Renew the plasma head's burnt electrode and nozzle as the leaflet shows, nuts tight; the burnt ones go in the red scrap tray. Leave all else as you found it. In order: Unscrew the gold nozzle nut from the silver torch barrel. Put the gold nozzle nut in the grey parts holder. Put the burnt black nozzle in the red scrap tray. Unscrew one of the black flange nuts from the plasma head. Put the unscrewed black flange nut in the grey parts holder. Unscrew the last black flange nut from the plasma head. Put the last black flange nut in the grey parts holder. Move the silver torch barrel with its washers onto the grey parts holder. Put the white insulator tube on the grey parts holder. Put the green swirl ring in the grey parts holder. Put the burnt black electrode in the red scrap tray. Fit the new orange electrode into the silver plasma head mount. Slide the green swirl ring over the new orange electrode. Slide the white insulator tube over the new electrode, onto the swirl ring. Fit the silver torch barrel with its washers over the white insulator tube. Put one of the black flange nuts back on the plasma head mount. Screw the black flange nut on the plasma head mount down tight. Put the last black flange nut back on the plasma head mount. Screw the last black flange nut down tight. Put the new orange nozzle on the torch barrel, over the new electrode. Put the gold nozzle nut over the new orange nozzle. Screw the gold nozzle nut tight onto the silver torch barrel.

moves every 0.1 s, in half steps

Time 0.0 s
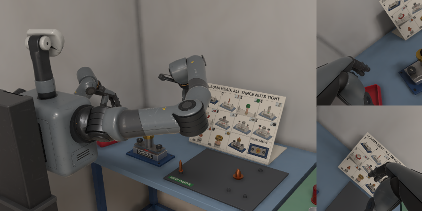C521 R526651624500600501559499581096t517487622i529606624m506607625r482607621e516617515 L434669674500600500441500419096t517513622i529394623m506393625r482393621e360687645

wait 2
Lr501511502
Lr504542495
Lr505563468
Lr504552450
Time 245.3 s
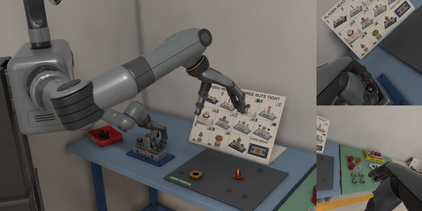C521 R536607509501600501599499516096t517487622i529606623m506607625r482607621e453573439 L489701645500600501420501440019t520472623i525436625m506437624r487459557e387635664

L498500502498590500500t500469487m500514493r500499499
L498500502498570500500t498470488i499518494m500513494
L498498502498548500500t496471488
L500498500500526500500t495469488i498520493
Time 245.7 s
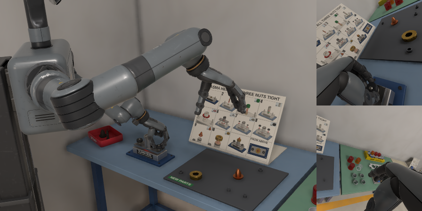C521 R536607510501600500599499516096t517487622i529606623m506607625r482607621e453573439 L489701646500600500401500487018t519471623i525434626m506439624r486458556e387619675

Lt498470488m500510495
Lt499472489m500509496
Lt500474490i498520493
Lt500480493i499515495m500506497
Lt500493498i500505499m500502499
Lt500501500i500499500m500499500
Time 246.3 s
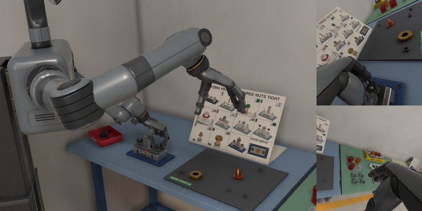C521 R536607510501600500599499516096t517487622i529606623m506607625r482607621e453573439 L489701646500600500400500491020t517472623i525433626m506439624r486458556e387618675

Lt500501500i500499500m500499500
Lt500501500i500498500m500498500
Lt500502500i500498500m500498500
Lt500505500i500495500m500494500r500501502
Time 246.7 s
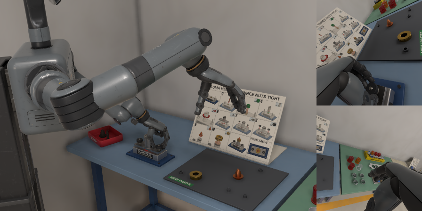C521 R536607510501600500599499516096t517487622i529606623m506607625r482607621e453573439 L489701645500600500400500491025t517475623i526430626m506436624r486458556e388618675

Lt500510500i501492499m500487500r500501505
Lt500508500m500486499r500501505
Li500497499m500492500r500501506
Lt500501500m500498500r500501505
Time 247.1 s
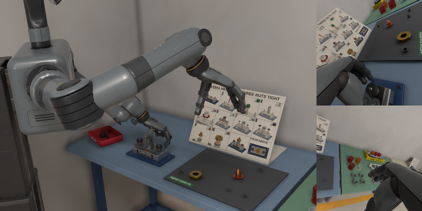C521 R536607509501600500599499516096t517487622i529606623m506607625r482607621e453573439 L489701645500600500400500492043t517483623i526424625m506423624r487459563e388618675

Lm500501501r500501504
L500500500500494500500
L500500500500464500500r500500501e489536478
L500500498500432500500r500500501
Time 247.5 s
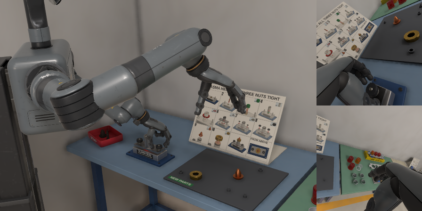C521 R536607510501600500599499516096t517487622i529606623m506607625r482607621e453573439 L489701645500600500404500473043t517483623i526424625m506424625r487460566e387621674

L498500498500418500500
L500500498502414498500e508582433
L500502498502412500500
L500500498502420500500
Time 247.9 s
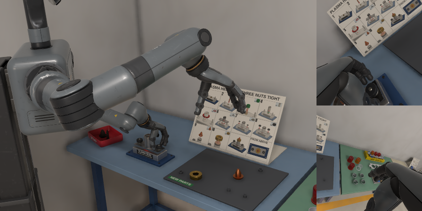C521 R536607509501600500599499516096t517487622i529606623m506607625r482607621e453573439 L489701645501600499439500421043t517483623i526424625m506424625r487460567e388639659

L500500500502450500500
hold
L498500500
hold
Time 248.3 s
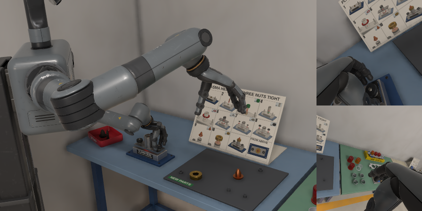C521 R536607509501600500599499516096t517487622i529606623m506607625r482607621e453573439 L489701645501600500451501413043t517483623i526424625m506424625r487460567e391644653

hold
hold
Lt500495500i499505500m500506500
Lt500489500i499511500m500512500
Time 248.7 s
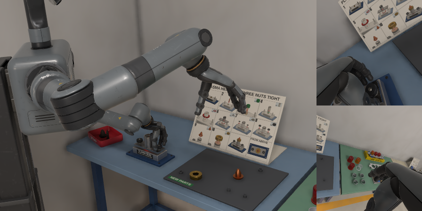C521 R536607509501600500599499516096t517487622i529606623m506607625r482607621e453573439 L489701645501600501451501413038t517480623i526426625m506427625r487460567e391644653

Lt500489500i499512500m500513500
Lt500490500i499510500m500506500
Lt500503500i500503500m500505500
Lt501488497i500506498m500506497r500500499
Lt502476492i499512496m500512495r500500497
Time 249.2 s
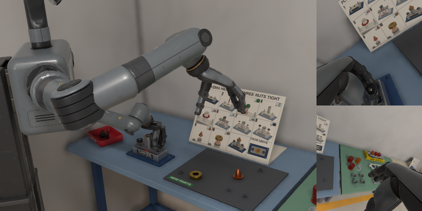C521 R536607509501600500599499516096t517487622i529606623m506607625r482607621e453573439 L489701645501600501451501413022t517474623i525435625m506437625r487460566e391644653

Lt503470489i499515495m500513493
Lt503473490i499513495m500512494r500500497
Lt504470489i499515495m500513494r500500497
Lt505467487i499517494m500515493r500500497
L500500500500498500500t505466485i499518493m500516492r500500497
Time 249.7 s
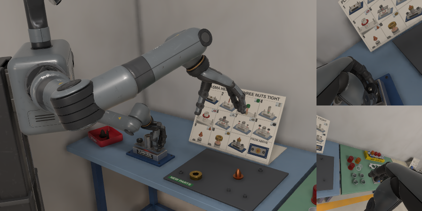C521 R536607509501600500599499516096t517487622i529606623m506607625r482607621e453573439 L489701645501600500450501413020t516472623i525435624m506437624r487459562e391644653

Lr500500497
hold
L500498500500508500500t506466485r500499497
L500498500500524500500e489478527
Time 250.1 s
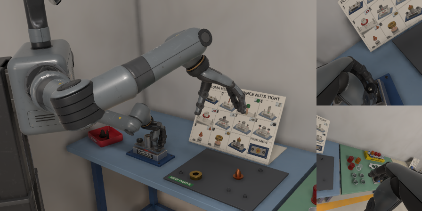C521 R536607509501600500599499516096t517487622i529606623m506607625r482607621e453573439 L489701645500600501449501414019t516472623i525435624m506437624r487459559e391644654

L500500502500546498500t505469487i499517494m500514493r500499498
L500500502498570498500t503475491i499514495m500511495r500499498
L500498500498586500500t501472489i499517494m500511495
L502498498500592500500t499469487i498520493m500512494r500499499e493412574
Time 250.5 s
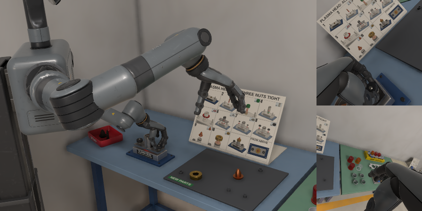C521 R536607510501600500599499516096t517487622i529606623m506607625r482607621e453573439 L488701645500600500415501447018t523471623i525433624m506440623r486458557e385632665

L502498496500580500500t498468486i498521493
L502498496498558500500t495468486
R501500494 L503498494498536500500i498522492m500510495
Lt493468486m500509496
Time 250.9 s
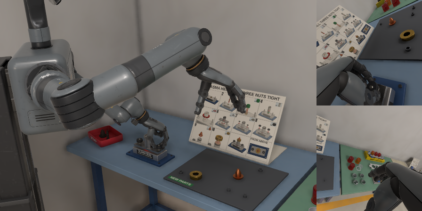C521 R536607510501600500599499516096t517487622i529606623m506607625r482607621e453573439 L489701646500600501401500489017t525470622i525433625m506441623r486457556e387619675

L503498492498506500500
Lt491468486
L503498492
Lt496483495i499511497m500505498
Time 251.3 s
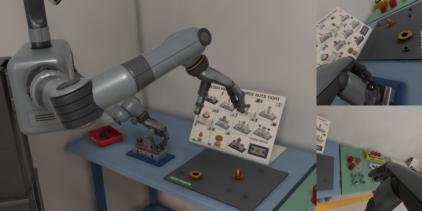C521 R536607510501600500599499516096t517487622i529606623m506607625r482607621e453573439 L489701646500600500400500491017t525470623i525433625m506441623r486457556e387618675

Lt501500500i500501500m500501500
R502502498 L501498494t500501500i500499500m500499500
L501498492t499501500i500498500m500498500
Lt498501500i500498500m500497500
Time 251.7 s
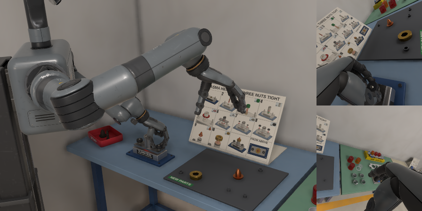C521 R536607510501600500599499516096t517487622i529606623m506607625r482607621e453573439 L489701646500600500400500492021t527473623i526431625m506441623r486457556e387618676

Lt499502500i500498500m500496500
Lt496509500i501492500m500485501r500501504
Lt493511500m500480501r500503506
Lt493507501m500481501r500502507
